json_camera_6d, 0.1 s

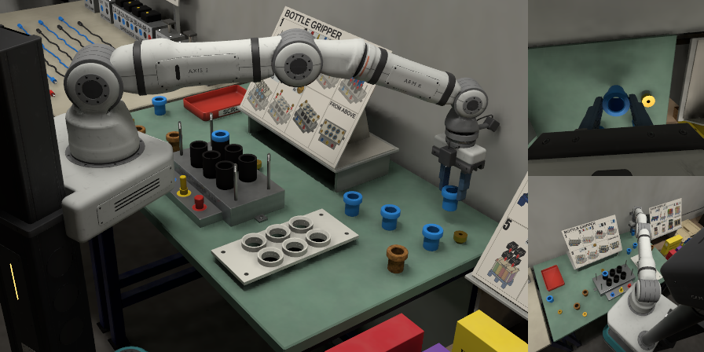R 423 31 1608, -1 87 50, 56 41 -72, 42. Base. Camera 1731, 1 -87 -50
{"arm": {"position": [0.423, 0.031, 1.608], "rotation": [0.827, -0.275, 0.491, 0.563, 0.414, -0.715], "gripper": 0.042}, "base": [0.000, 0.000, 0.000]}

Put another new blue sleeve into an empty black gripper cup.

{"arm": {"position": [0.423, 0.020, 1.602], "rotation": [0.827, -0.273, 0.492, 0.563, 0.416, -0.715], "gripper": 0.032}, "base": [0.000, 0.000, 0.000]}
